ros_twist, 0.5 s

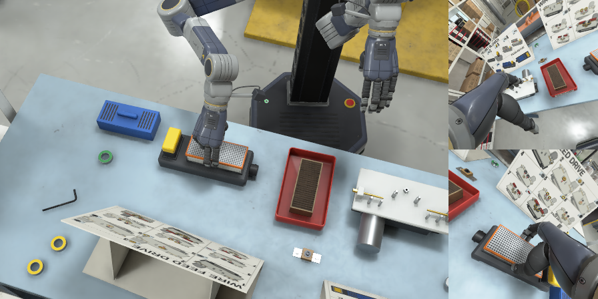R 551 -356 948, -1 1 -100, 97 -24 -2, 62, tips 15 8 125, 24 85 125, 6 85 125, -10 43 56, -22 41 51. L 476 -4 1141, 0 0 -100, -100 0 0, 96, tips 15 12 123, 21 -106 124, 4 -106 125, -13 -107 122, -28 -104 102. Camera 1210 -299 2165, -48 -3 -88, -4 100 -1

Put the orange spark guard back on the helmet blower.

right_twist: {linear: {x: 0.000, y: -0.001, z: -0.007}, angular: {x: 0.00, y: 0.00, z: 0.00}}
right_gripper: {position: 0.047}
right_thumb: {thumb_x: 0.000, thumb_y: 0.000, thumb_z: 0.000}
right_index: {index_x: 0.000, index_y: 0.000, index_z: 0.000}
right_middle: {middle_x: 0.000, middle_y: 0.000, middle_z: 0.000}
right_ring: {ring_x: 0.000, ring_y: 0.000, ring_z: 0.000}
right_little: {little_x: 0.000, little_y: 0.000, little_z: 0.000}
left_twist: {linear: {x: 0.000, y: 0.000, z: 0.000}, angular: {x: 0.00, y: 0.00, z: 0.00}}
left_gripper: {position: 0.096}
left_thumb: {thumb_x: 0.000, thumb_y: 0.000, thumb_z: 0.000}
left_index: {index_x: 0.000, index_y: 0.000, index_z: 0.000}
left_middle: {middle_x: 0.000, middle_y: 0.000, middle_z: 0.000}
left_ring: {ring_x: 0.000, ring_y: 0.000, ring_z: 0.000}
left_little: {little_x: 0.000, little_y: 0.000, little_z: 0.000}
